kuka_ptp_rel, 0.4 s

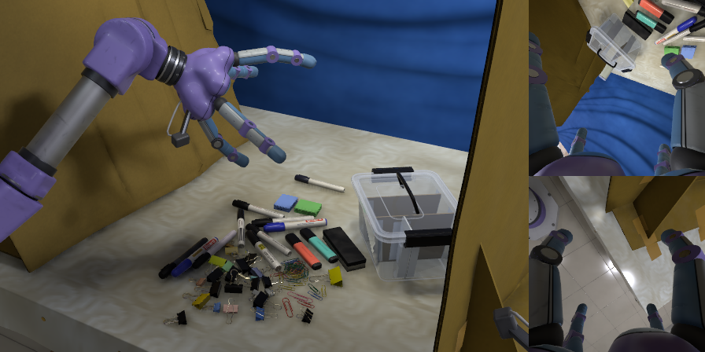R joints 0 57 104 94 -96 94, 536 -473 143, 26 17 -95, 59 -81 2, 195, tips 0 -110 179, 109 0 179, 0 109 179, -109 0 179. L joints 13 -2 115 50 -88 -6, 692 138 298, 75 -42 -50, -37 36 -86, 195, tips 0 110 179, 146 0 158, 0 -110 179, -146 0 158. Camera 57 -548 708, 58 64 -50, 74 -67 0

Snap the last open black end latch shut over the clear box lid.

END
